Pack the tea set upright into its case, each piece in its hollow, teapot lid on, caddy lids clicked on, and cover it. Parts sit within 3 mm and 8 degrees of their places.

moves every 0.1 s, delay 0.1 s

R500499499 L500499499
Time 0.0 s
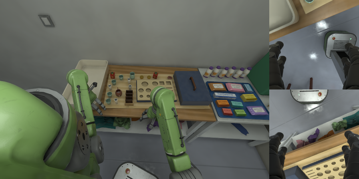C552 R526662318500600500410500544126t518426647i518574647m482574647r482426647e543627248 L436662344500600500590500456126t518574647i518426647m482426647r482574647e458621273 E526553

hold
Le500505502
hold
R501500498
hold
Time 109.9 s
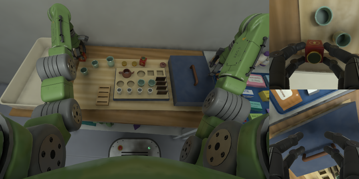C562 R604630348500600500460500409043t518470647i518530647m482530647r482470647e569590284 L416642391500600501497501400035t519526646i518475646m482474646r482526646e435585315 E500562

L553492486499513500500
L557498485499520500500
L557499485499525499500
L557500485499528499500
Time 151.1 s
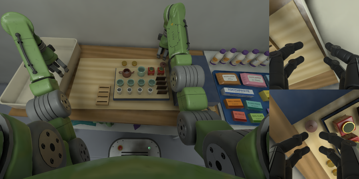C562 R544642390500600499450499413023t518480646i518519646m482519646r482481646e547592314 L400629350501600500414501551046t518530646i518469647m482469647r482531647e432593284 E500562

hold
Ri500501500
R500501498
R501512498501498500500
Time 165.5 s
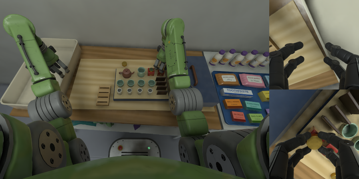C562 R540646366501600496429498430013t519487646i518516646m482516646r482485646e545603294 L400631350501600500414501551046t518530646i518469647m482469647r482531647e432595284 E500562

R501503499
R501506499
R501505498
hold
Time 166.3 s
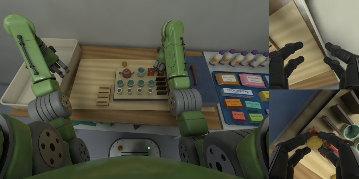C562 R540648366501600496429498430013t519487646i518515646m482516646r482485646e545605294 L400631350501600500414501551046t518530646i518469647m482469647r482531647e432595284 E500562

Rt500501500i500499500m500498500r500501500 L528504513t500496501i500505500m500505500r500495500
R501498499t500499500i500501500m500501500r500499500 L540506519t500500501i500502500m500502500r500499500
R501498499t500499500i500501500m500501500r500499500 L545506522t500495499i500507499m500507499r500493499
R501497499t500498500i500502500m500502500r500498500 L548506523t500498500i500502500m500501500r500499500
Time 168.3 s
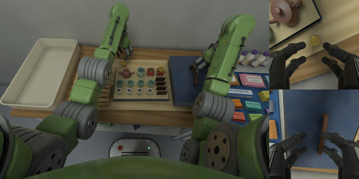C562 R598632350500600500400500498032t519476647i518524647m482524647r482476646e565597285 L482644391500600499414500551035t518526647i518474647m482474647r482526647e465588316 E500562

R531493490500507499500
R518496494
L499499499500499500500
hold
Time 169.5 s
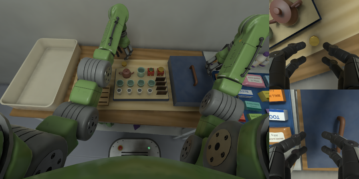C562 R604630349500600500400500502032t519476647i518524647m482524647r482476646e569595285 L481644391500600500414500550035t518526647i518474647m482474647r482526647e464588315 E500562

hold
L499506499
L500518499e500513501
Re499493499 L500530498500501500500
L499538498
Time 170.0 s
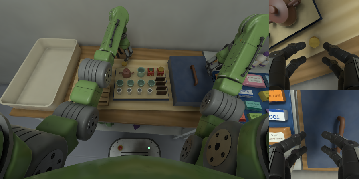C562 R604630349500600499400500502032t519476647i518524647m482524647r482476646e569594285 L481651391500600499414501551035t518526647i518474647m482474647r482526647e464591316 E500562

L498535498
L498530497
L499517499
L500507499
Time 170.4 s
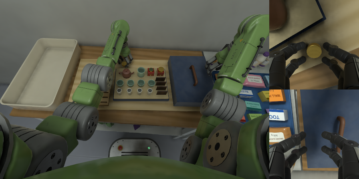C562 R604631349500600500400500502032t519476647i518524647m482524647r482476646e569594285 L481664391500600499414501551035t518526647i518474647m482474647r482526647e464597315 E500562

hold
hold
hold
Lt500494500i500505500m500505500r500495500
hold
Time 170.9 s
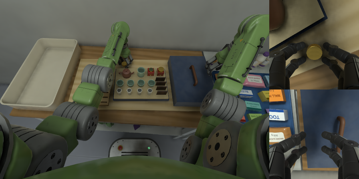C562 R604630349500600500400500502032t519476647i518524647m482524647r482476646e569594285 L481664391500600500414500551034t518525647i518475647m482475647r482526647e464597315 E500562

Lt500494500i500505500m500505500r500495500
Lt500494500i500505500m500505500r500495500
Lt500494500i500505500m500505500r500495500
Lt500494500i500505500m500505500r500495500
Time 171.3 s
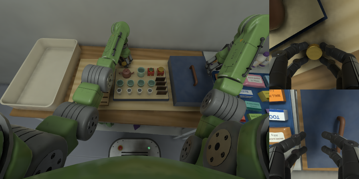C562 R604631349500600500400500502032t519476647i518524647m482524647r482476646e569594285 L481664391500600500414500551018t518516647i518482647m482482647r482518647e464597315 E500562

Lt500494500i500505500m500505500r500495500
Lt500499499i500506500m500501500r500495500
Li500501500r500495500
Lt500494498i500506498m500506498r500496499
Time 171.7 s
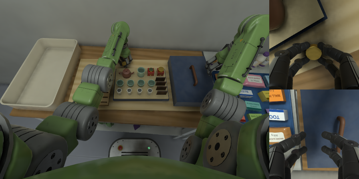C562 R604631349500600500400500502032t519476647i518524647m482524647r482476646e569594285 L481664391500600500414500551015t519515647i518484648m482482647r482516647e464597315 E500562

Lt500490497i500510496m500512496r500492496
Lt500491497i500509496m500511496r500493496
Lt500495498i500507497m500509497r500495497
L499498499t499496498m500507497
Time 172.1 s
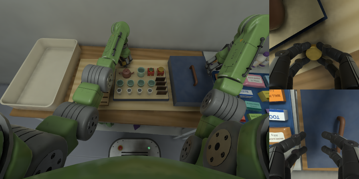C562 R604631349500600500400500502032t519476647i518524647m482524647r482476646e569593285 L481664391500600500414500551010t519512646i518485646m482484647r482515646e464597315 E500562

L499495499
L499486499
L499474498
L502463497
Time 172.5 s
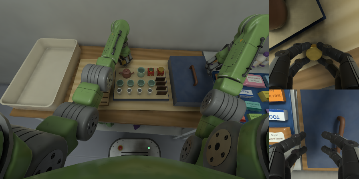C562 R604631349500600500400500502032t519476647i518524647m482524647r482476646e569593285 L481658391500600500414500551011t519512646i518486646m482484646r482516646e464595315 E500562

L506457495
L516462490500501500500t499494498i500507498m500509498r500492498
L529475482500504500500t499493498i500508497m500510497
L540488475499507500500r500491497e519502489
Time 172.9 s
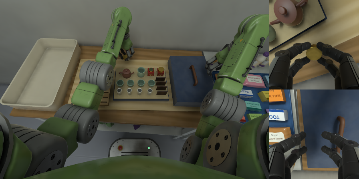C562 R604630349500600500400500502032t519476647i518524647m482524647r482476646e569594285 L488644387500600501415500553010t519512646i518486646m482484647r482515646e467590312 E500562

L545496473499509500500e521506488
Re500501502 L547500473499510500500e521503488
L547499473499510500500
L545499473499510500500
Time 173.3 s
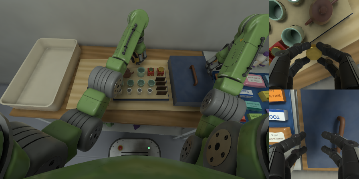C562 R604630349500600500400500502032t519476647i518524647m482524647r482476646e569594285 L507643376500600500423500564010t519511647i518486646m482484647r482515646e476591306 E500562

L544499474500509499500
L537501478500506499500
L526503484500503500500
R499499499 L514503491
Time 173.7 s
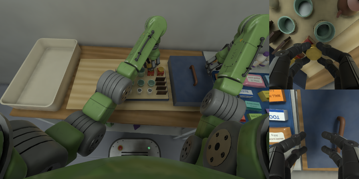C562 R604630349500600500400500502032t519476647i518524647m482524647r482476646e569594285 L524644367499600500430500571009t519511647i518486646m482484647r482515646e483591302 E500562

hold
L500500498500500499500
hold
hold
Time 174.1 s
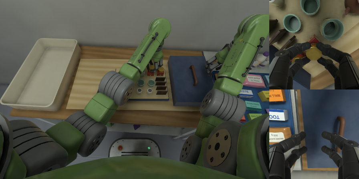C562 R604630349500600500400500502032t519476647i518524647m482524647r482476646e569594285 L525644367500600500430500571009t519511647i518486646m482484647r482515646e484592302 E500562

L498499498
L497500497501500499500
hold
L498501498
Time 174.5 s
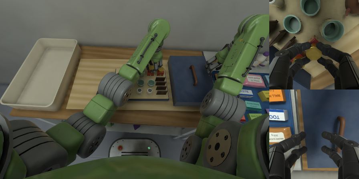C562 R604630349500600500400500502032t519476647i518524647m482524647r482476646e569594285 L524645366501600501430500571009t519511647i518486646m482484647r482515646e483593301 E500562

L498503499
L499505499
L499504499
L499503499
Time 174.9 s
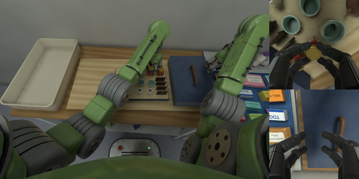C562 R604630349500600500400500502032t519476647i518524647m482524647r482476646e569594285 L524647366501600501430500571009t519511647i518486646m482484647r482515646e482594300 E500562

L499501499
hold
hold
L499502499
L499504499501500499500
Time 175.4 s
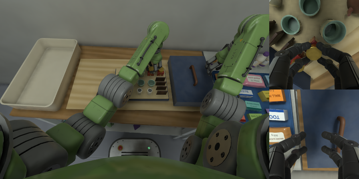C562 R604630349500600500400500502032t519476647i518524647m482524647r482476646e569594285 L524647366501600501430500571009t519511647i518486646m482484647r482515646e483594301 E500562

L499504499
L499504498
hold
L499502499
